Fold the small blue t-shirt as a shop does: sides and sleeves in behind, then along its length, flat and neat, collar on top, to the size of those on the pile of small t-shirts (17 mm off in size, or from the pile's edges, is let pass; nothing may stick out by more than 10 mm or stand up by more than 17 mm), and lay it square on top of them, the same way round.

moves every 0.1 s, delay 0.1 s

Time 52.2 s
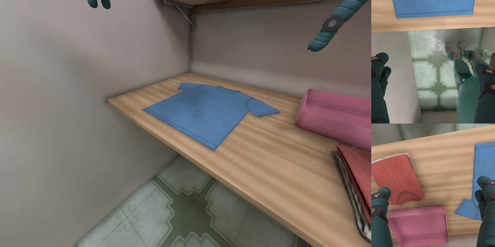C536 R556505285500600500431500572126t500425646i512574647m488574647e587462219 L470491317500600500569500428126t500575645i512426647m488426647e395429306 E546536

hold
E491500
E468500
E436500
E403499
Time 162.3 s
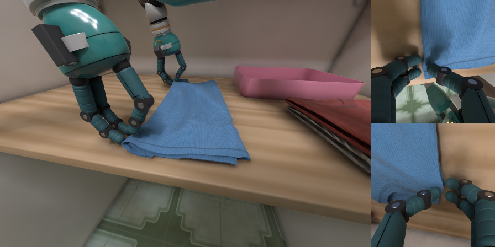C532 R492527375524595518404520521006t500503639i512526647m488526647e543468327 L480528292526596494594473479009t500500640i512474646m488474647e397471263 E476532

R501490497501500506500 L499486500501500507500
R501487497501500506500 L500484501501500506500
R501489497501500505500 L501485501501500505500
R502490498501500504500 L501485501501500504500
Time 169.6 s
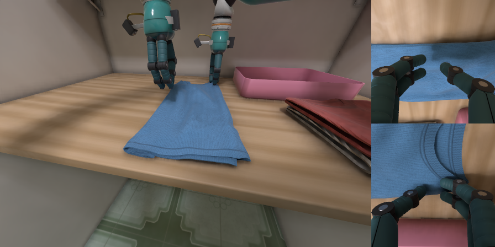C532 R528528373499600500513500599020t500481645i512518647m488518647e584469323 L490519334509600498523500597020t500519645i512481647m488482647e433461280 E476532

R500508500e500500500 L501502506500493500500
R500508501 L500502505500494500500
Ri500500499 L500501503
L501500501500499500500
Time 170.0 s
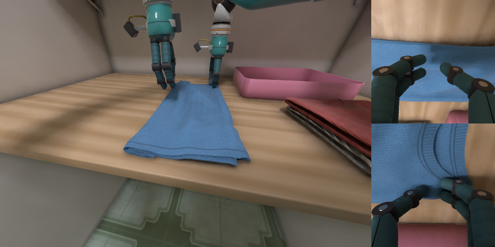C532 R528531373499600500513500599019t500481645i512517646m488518647e584469323 L490520336509600499514500599020t500519645i512481647m488482647e436461281 E476532

hold
L500500500
Rt500495500i500507501m500505500 Lt500504500i500496499m500496500
R501498500t500485500i500517501m500515500 Lt500513500i500488499m500488500
R501494499501500499500t500480500i500522501m500520500 Lt500515500i500486500m500486500
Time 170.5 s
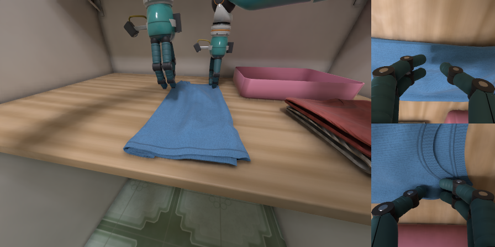C532 R528531373499600500513500599022t500480645i512519646m488519646e584469323 L490520336509600499513500599024t500521645i512480647m488480647e436461281 E476532

R500490499t500481499i500521500m500519499 Li500489500
R500488499501500500500i500509500m500507500 Lm500494500
R500487499t500500501i500499500m500499500
R501487498501500500500t500505501i500495500
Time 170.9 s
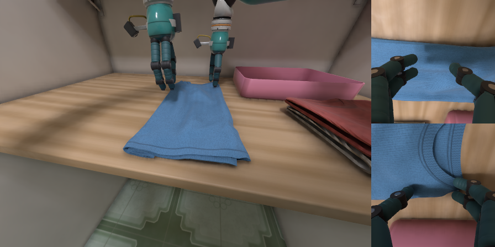C532 R528527373500600502513498599061t500460645i512539646m488537646e585468323 L490520336509600499513500599049t500534645i512468647m488468647e436461281 E476532

R500490498501500500500t500506501i500495500
R500492497501500500500m500498500
R500494493501500501500
R499495490500500502500
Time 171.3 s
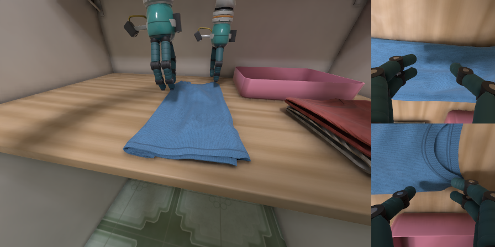C532 R529522372500600503513497599052t500465646i512534646m488534647e586466322 L490520336509600499513500599050t500534645i512467647m488467647e436461281 E476532

R499496485499500502500
R498497481499500502500
R498498477
R498498473499500502500
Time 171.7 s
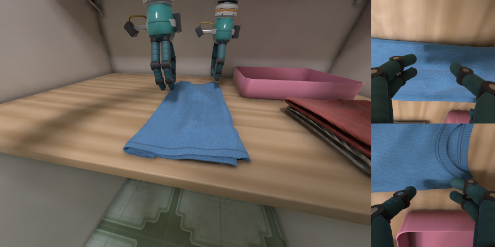C532 R528520365497600503513497599051t500465646i512534646m488533647e590465320 L490520336509600499513500599050t500534645i512467647m488467647e436461281 E476532

R499498470499500502500
R499499468499500502500
R497499467499500502500e512492493
R496498467499500502500
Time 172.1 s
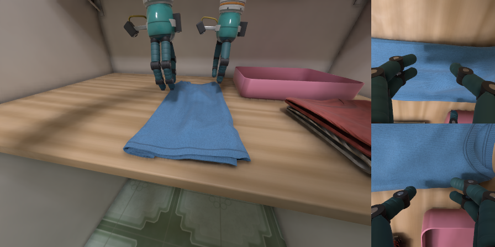C532 R527520351494600502513498599051t500465646i512534646m488533647e598462316 L490520336509600499513500599050t500534645i512467647m488467647e436461281 E476532

R496499468
R498501470499500501500
R499500472499500501500
R499500476499500501500
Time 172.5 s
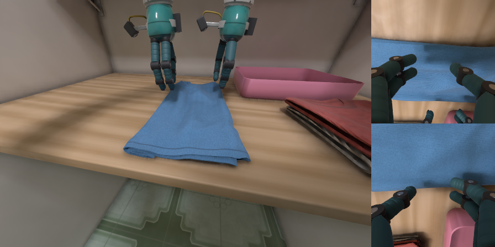C532 R526519339492600502513499599051t500465646i512534646m488533647e601461315 L490520336509600499513500599050t500534645i512467647m488467647e436461281 E476532

R499500486499500501500
hold
hold
hold
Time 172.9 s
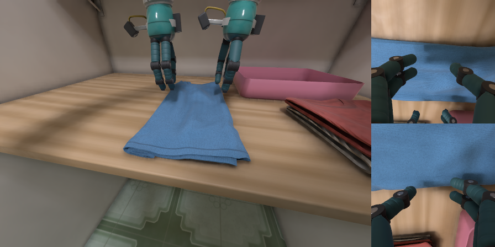C532 R525519332491600501513500599051t500465646i512534646m488533647e603460313 L490520336509600499513500599050t500534645i512467647m488467647e436461281 E476532

hold
B500500499
R499500501 L499500501
R498500501500499500500 L498500501500499500500 B500501498
R498500501 L498500500 B500502496
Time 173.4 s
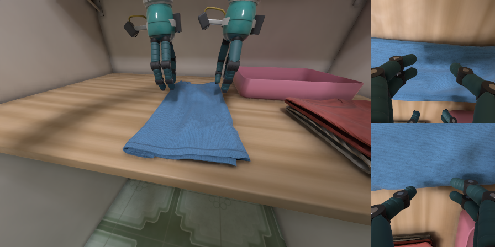C532 R525519332491600501513500599051t500465646i512534646m488533647e603460313 L490520336509600499513500599050t500534645i512467647m488467647e436461281 E476532

R498500501 L497500499500499500500 B500503495
R497500501500499500500 L497500500500499500500 B500503495
R497500501 L497500500500499500500 B500502494
R497500502500498500500 L496500500500498500500 B500502493
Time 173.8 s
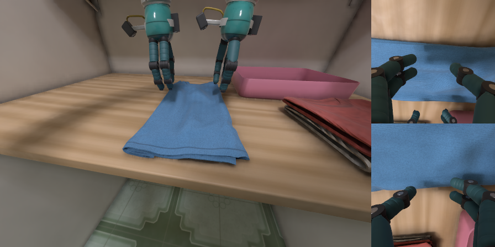C532 R524519332491600501512500599051t500465646i512534646m488533647e602461314 L489520336509600499512500599050t500534645i512467647m488467647e435461281 E476532

R496500502 L496500500 B500503493
R495500502500498500500 L495500500500498500500 B500504492
R495500502500498500500 L494500500 B500505491
R495500503500498500500 L495501500500498500500 B501505490
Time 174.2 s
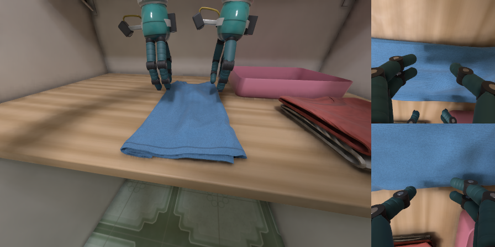C532 R522519333491600501510500600051t500465646i512534646m488533647e600462315 L487520336509600499509500600050t500534645i512467647m488467647e433461280 E476532

R494500503500498500500 L495500500500498500500 B501505489
R494501503500498500500 L494500500500498500500 B500505488
R494500503500497500500 L493500500500497500500 B500505487
R493499502501497500500 L493500499500497500500 B500505487
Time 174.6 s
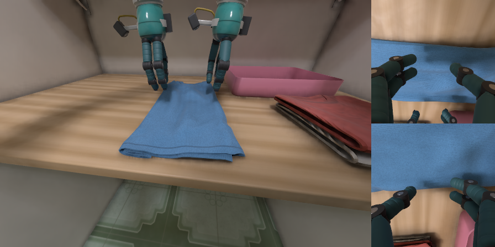C532 R520520334491600500507501600051t500465646i512534646m488533647e598463316 L485520336509600499507500600050t500534645i512467647m488467647e431461280 E476532

R492500503501497500500 L492500500500497500500 B500506486
R492501504500497500500 L492500500500497500500 B500507486
R492500503500497500500 L491500499500497500500 B500507485
R491500502500497500500 L491500499500497500500 B501507484
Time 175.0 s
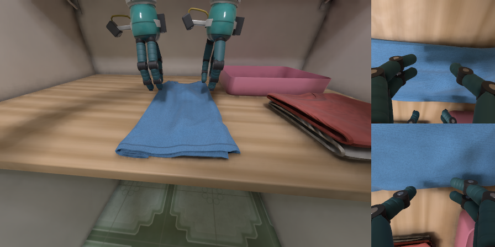C530 R515518338491600500501500600051t500465646i512534646m488533647e593462321 L480518338509600500501500600050t500534645i512467647m488467647e427460280 E476532

R491500503500497500500 L491500499500497500500 B501507483
R491500504500496500500 L491500499500496500500 B500507483
R490500503500496500500 L491500499500496500500 B500508482
R490500503500497500500 L491500498500496500500 B500508481
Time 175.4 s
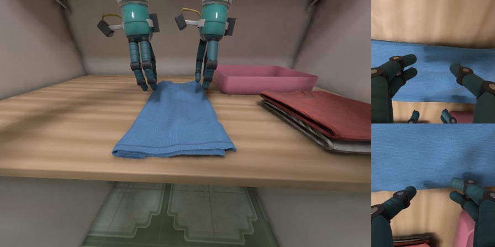C530 R511518339491600500495500600051t500465646i512534646m488533647e589464322 L476518337509600500495500600050t500534645i512467647m488467647e424460279 E476532

R489500503500496500500 L489500498500496500500 B501509481
R489500503500496500500 L489500498500496500500 B501509481
R488500503500496500500 L489500498500496500500 B500509480
R488500503500496500500 L489500498500496500500 B500509479
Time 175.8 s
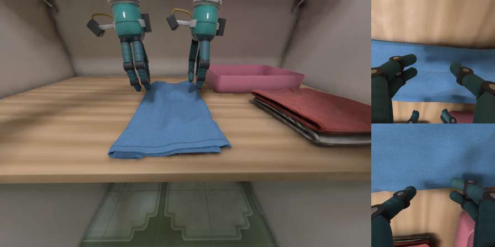C532 R509521339491600499491500600051t500465646i512534646m488533647e586468322 L474521335509600501491500600050t500534645i512467647m488467647e421463277 E476532

R489500503500496500500 L490500497500496500500 B500509478
R488500503500495500500 L489500497500496500500 B501509478
R488500503500495500500 L488500497500495500500 B501510478
R487500502500495500500 L488500497500495500500e490496496 B501510478
